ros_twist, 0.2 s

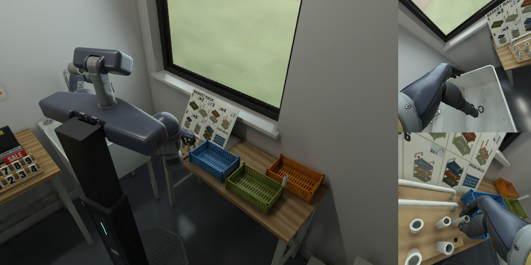R 528 -21 83, 0 0 -100, 62 -78 0, 11, tips 15 34 124, 24 61 125, 6 60 125, -10 40 62, -21 39 56. L 380 444 400, 0 0 -100, -100 0 0, 96, tips 15 12 123, 21 -106 124, 4 -106 125, -13 -107 122, -28 -104 102. Base. Camera -513 -695 1138, 68 39 -62, 48 -88 -3

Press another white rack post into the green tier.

right_twist: {linear: {x: -0.003, y: 0.001, z: 0.066}, angular: {x: 0.00, y: 0.00, z: 0.00}}
right_gripper: {position: 0.000}
right_thumb: {thumb_x: -0.003, thumb_y: -0.008, thumb_z: 0.001}
right_index: {index_x: 0.000, index_y: 0.000, index_z: 0.000}
right_middle: {middle_x: 0.000, middle_y: 0.000, middle_z: 0.000}
right_ring: {ring_x: 0.000, ring_y: 0.000, ring_z: -0.007}
right_little: {little_x: 0.000, little_y: 0.000, little_z: 0.000}
left_twist: {linear: {x: 0.000, y: 0.000, z: 0.000}, angular: {x: 0.00, y: 0.00, z: 0.00}}
left_gripper: {position: 0.096}
left_thumb: {thumb_x: 0.000, thumb_y: 0.000, thumb_z: 0.000}
left_index: {index_x: 0.000, index_y: 0.000, index_z: 0.000}
left_middle: {middle_x: 0.000, middle_y: 0.000, middle_z: 0.000}
left_ring: {ring_x: 0.000, ring_y: 0.000, ring_z: 0.000}
left_little: {little_x: 0.000, little_y: 0.000, little_z: 0.000}
cmd_vel: {linear: {x: 0.000, y: 0.000}, angular: {z: 0.00}}
